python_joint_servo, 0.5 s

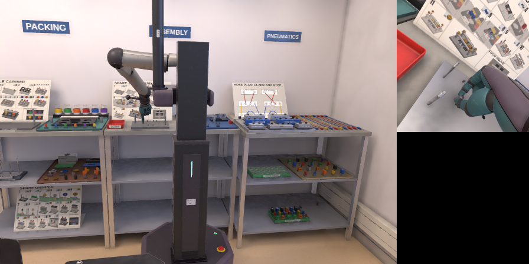R joints -89 85 -54 112 146 23 -63, 458 245 43, 7 0 -100, 100 0 7, 0, tips 15 39 124, 16 58 125, 7 45 63, -10 43 56, -22 42 51. Torso joints 837. Base. Camera -1489 186 472, 96 -15 -25, -15 -99 3
arm.servo_j([-1.545, 1.487, -0.945, 1.954, 2.546, 0.405, -1.098])
arm.gripper.move(0.000)
arm.move_thumb(0.015, 0.039, 0.124)
arm.move_index(0.016, 0.058, 0.125)
arm.move_middle(0.007, 0.045, 0.063)
arm.move_ring(-0.010, 0.043, 0.056)
arm.move_little(-0.022, 0.042, 0.051)
torso.move(0.837)
base.move(0.000, 0.000, 0.000)

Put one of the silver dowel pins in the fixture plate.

arm.servo_j([-1.545, 1.482, -0.945, 1.957, 2.543, 0.404, -1.099])
arm.gripper.move(0.008)
arm.move_thumb(0.015, 0.030, 0.124)
arm.move_index(0.015, 0.066, 0.125)
arm.move_middle(0.007, 0.044, 0.065)
arm.move_ring(-0.010, 0.042, 0.058)
arm.move_little(-0.022, 0.041, 0.053)
